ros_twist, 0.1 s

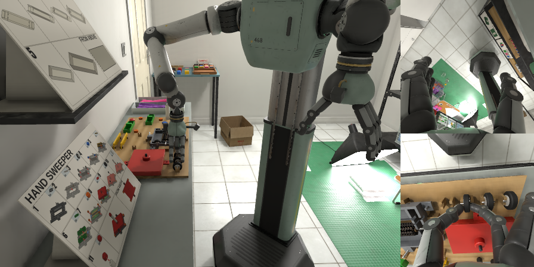R 361 -273 857, 0 0 -100, 69 72 0, 10, tips 0 -16 145, 23 102 129, 0 12 147, -23 103 129. L 455 360 1158, 0 0 -100, 0 -100 0, 126, tips 0 76 145, 23 -74 147, 0 -74 147, -23 -74 147. Base. Camera 1032 502 1400, -66 -63 -41, -69 72 0

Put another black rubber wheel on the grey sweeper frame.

right_twist: {linear: {x: 0.000, y: 0.000, z: 0.000}, angular: {x: 0.00, y: 0.00, z: 0.00}}
right_gripper: {position: 0.000}
right_thumb: {thumb_x: 0.000, thumb_y: 0.000, thumb_z: 0.000}
right_index: {index_x: 0.000, index_y: 0.000, index_z: 0.000}
right_middle: {middle_x: 0.000, middle_y: 0.000, middle_z: 0.000}
right_ring: {ring_x: 0.000, ring_y: 0.000, ring_z: 0.000}
left_twist: {linear: {x: 0.000, y: 0.000, z: 0.000}, angular: {x: 0.00, y: 0.00, z: 0.00}}
left_gripper: {position: 0.126}
left_thumb: {thumb_x: 0.000, thumb_y: 0.000, thumb_z: 0.000}
left_index: {index_x: 0.000, index_y: 0.000, index_z: 0.000}
left_middle: {middle_x: 0.000, middle_y: 0.000, middle_z: 0.000}
left_ring: {ring_x: 0.000, ring_y: 0.000, ring_z: 0.000}
cmd_vel: {linear: {x: 0.000, y: 0.000}, angular: {z: 0.00}}
